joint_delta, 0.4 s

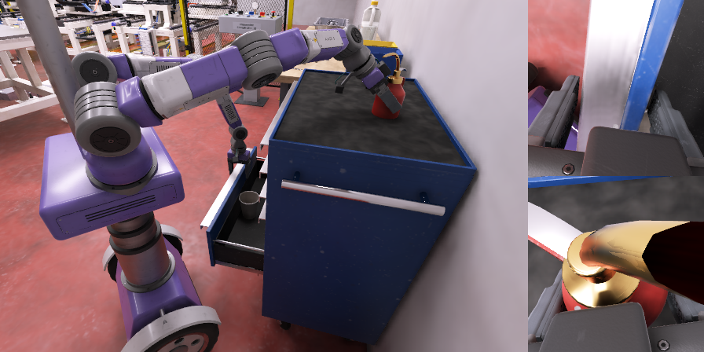R joints 7 66 30 35 -87 59 61, 765 -286 634, 59 -43 -68, -59 -81 0, 80. L joints 5 87 -14 71 -15 21 53, 489 190 168, 0 0 -100, 71 -71 0, 69. Torso joints 174. Camera 32 -766 925, 43 69 -59, 86 -51 2

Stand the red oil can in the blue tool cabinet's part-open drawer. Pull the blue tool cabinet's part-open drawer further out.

R498498501497502502496490 L501496498511499489500475
